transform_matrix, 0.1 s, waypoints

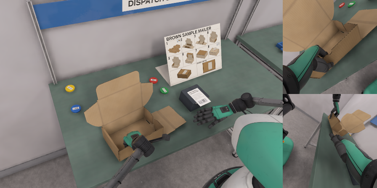R 349 -337 901, 11 25 -96, 36 89 27, 30, tips 57 103 74, 27 143 97, 4 154 102, -17 145 97, -40 123 85. L 428 75 935, -4 -2 -100, -98 22 4, 0, tips 16 -41 123, 20 -54 126, 5 -52 124, -13 -49 121, -28 -48 109. Base. Camera 53 371 1834, 53 -41 -74, -55 -83 7
right matrix: -0.927 0.359 0.105 0.349 0.374 0.894 0.246 -0.337 -0.006 0.267 -0.964 0.901; gripper: 0.030; thumb: 0.057 0.103 0.074; index: 0.027 0.143 0.097; middle: 0.004 0.154 0.102; ring: -0.017 0.145 0.097; little: -0.040 0.123 0.085
left matrix: -0.215 -0.976 -0.044 0.428 -0.976 0.216 -0.016 0.075 0.025 0.039 -0.999 0.935; gripper: 0.000; thumb: 0.016 -0.041 0.123; index: 0.020 -0.054 0.126; middle: 0.005 -0.052 0.124; ring: -0.013 -0.049 0.121; little: -0.028 -0.048 0.109
base: 0.000 0.000 0.000

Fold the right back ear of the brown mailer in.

right matrix: -0.927 0.359 0.105 0.347 0.374 0.895 0.243 -0.350 -0.007 0.265 -0.964 0.876; gripper: 0.029; thumb: 0.056 0.104 0.075; index: 0.027 0.144 0.097; ring: -0.018 0.145 0.097; little: -0.040 0.122 0.085
left matrix: -0.280 -0.953 -0.119 0.426 -0.959 0.282 -0.007 0.081 0.040 0.112 -0.993 0.946; thumb: 0.017 -0.073 0.106; index: 0.020 -0.032 0.115; middle: 0.005 -0.043 0.119; ring: -0.012 -0.046 0.121; little: -0.027 -0.049 0.109
